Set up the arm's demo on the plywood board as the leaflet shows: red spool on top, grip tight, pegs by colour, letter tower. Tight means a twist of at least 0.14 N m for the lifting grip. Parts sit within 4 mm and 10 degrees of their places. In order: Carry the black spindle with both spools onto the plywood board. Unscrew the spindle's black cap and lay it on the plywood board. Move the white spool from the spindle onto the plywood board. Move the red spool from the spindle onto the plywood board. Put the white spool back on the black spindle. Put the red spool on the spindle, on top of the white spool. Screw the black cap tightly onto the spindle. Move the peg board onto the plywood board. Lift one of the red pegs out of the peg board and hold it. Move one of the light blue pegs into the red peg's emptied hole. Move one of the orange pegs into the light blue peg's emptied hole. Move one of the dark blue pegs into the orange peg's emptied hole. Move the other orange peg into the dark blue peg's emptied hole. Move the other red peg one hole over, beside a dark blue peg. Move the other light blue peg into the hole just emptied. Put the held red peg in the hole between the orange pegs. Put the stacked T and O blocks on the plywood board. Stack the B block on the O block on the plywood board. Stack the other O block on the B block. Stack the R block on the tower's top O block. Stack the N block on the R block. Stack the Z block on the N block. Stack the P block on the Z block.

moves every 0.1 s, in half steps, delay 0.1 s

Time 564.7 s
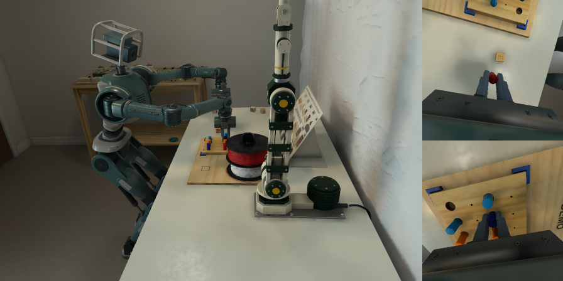C526 R504690631500600500599500490017e444632587 L500673694497594466401500510016e450628766

hold
hold
hold
hold
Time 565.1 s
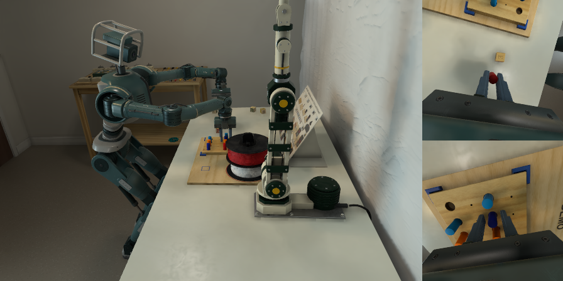C526 R504690631500600500599500490036e444633587 L500673694497594466401500510016e450628766

hold
R500486500
R500462500
R498450484
R495454458
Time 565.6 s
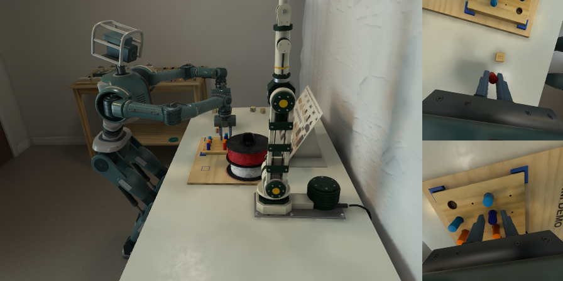C526 R504685631500600500599500490036e444629585 L500673694497594466401500510016e450628766

R492480448
R493518459
R497544476
R500548492
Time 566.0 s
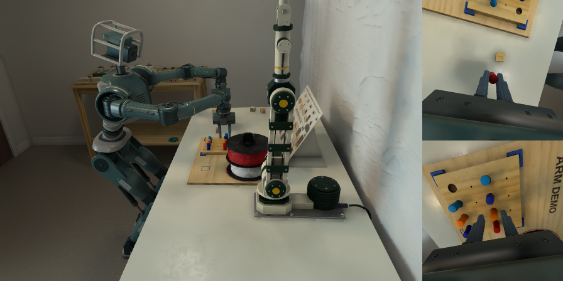C526 R503684621500600500599500490036e441630579 L500672694497594466401500510016e450628766

R500534498
R500516500
hold
hold
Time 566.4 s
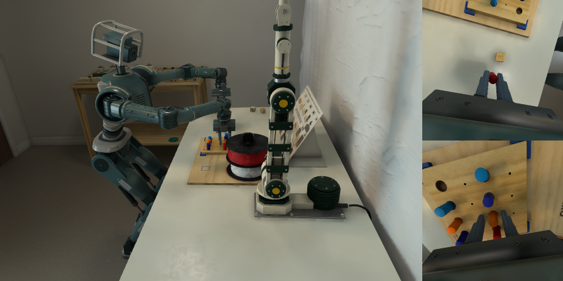C526 R503690621500600500599500490036e441632579 L500673694497594466401500510016e450628766

R500500500500500500464
hold
hold
hold
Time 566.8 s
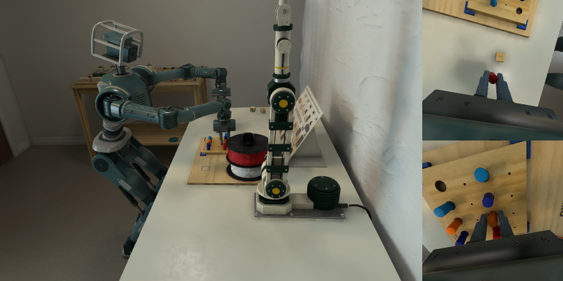C526 R503690621500600500599500490017e441632579 L500673694497594466401500510016e450628766

hold
hold
R500498500
R500484500
R500470500
